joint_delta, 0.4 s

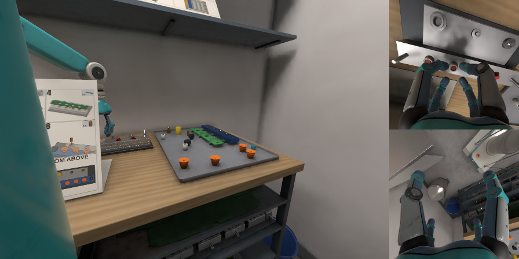R joints 86 54 -69 103 -83 92 158, 448 -181 1046, 0 0 -100, 0 100 0, 126, tips 0 -73 123, 72 0 123, 0 72 123, -72 0 123. L joints 86 123 -118 91 110 -63 -161, 212 708 959, 0 0 -100, 73 69 0, 31, tips 0 22 123, 22 0 123, 0 -22 124, -23 0 123. Torso joints 476. Base. Head 50 15. Camera 137 72 1118, 62 74 -26, 77 -64 0

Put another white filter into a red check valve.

R500500500499500500500500t500500500i500500500m500500500 L510507609530475395631499t500500500i500500500m500501500r500500500 B500500500
